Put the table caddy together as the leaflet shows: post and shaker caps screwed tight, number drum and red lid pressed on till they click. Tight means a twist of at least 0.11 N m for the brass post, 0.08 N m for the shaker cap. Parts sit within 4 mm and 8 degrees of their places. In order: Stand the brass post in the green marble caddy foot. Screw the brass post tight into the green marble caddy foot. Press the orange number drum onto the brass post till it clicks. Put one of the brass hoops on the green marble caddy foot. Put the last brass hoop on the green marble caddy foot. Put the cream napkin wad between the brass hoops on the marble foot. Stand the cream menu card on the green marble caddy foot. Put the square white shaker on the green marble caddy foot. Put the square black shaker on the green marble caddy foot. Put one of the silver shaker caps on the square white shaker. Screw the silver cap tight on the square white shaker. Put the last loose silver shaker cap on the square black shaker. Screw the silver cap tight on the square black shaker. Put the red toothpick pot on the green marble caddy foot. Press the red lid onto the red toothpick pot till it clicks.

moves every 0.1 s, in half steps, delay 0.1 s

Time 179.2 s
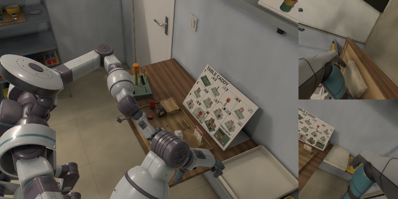C543 R539703368500600500596500527119t521486652i530630654m506630655e448717297 L510780473560575526459501591086t521514652i521371652m509446592e430724589

hold
L501500501501500499500
hold
hold
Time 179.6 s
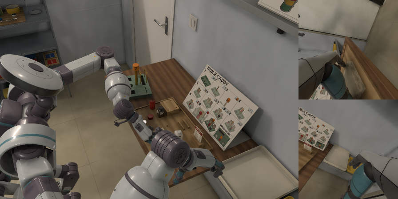C543 R539704368500600500596500527119t521486652i530630654m506630655e448717297 L509780473564571529459500591086t521514652i521371652m509445592e430725589

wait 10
L497502497500498500500
L494504497500496500500
L496504499
hold
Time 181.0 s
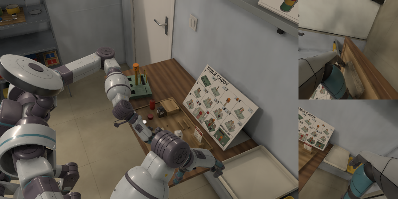C543 R539704368500600500596500527119t521486652i530630654m506630655e448717297 L509780472564571530458500591086t521514652i521371652m509445592e431726589

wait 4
Lt500491501i500511502
Lt500489501i500512502
Lt500491501i500511501
Lt500497501i500503501
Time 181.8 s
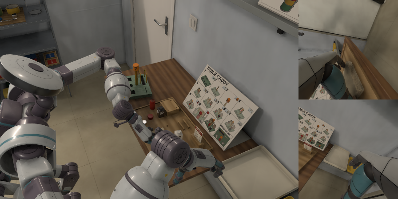C543 R539704368500600500596500527119t521486652i530630654m506630655e448717297 L509780472564571530458500591073t522506652i521380654m509445592e431726589

Lt500493501i500506501
Lt500489502i500510502m500500496
Lt500486502i501513502
Lm500500496
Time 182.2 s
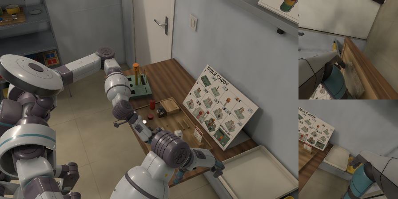C543 R539704368500600500596500527119t521486652i530630654m506630655e448717297 L509780472564571530458500591071t522505653i521381654m509445590e431726589

Lm500500496
Lm500500496
Lm500500496
hold
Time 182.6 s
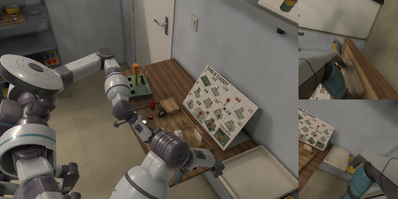C543 R539704368500600500596500527119t521486652i530630654m506630655e448717297 L509780472564571530458500591071t522504653i521381654m509445585e431726589

Lm500500496
L500494500
L499484499m500500496
L499466499e501472501
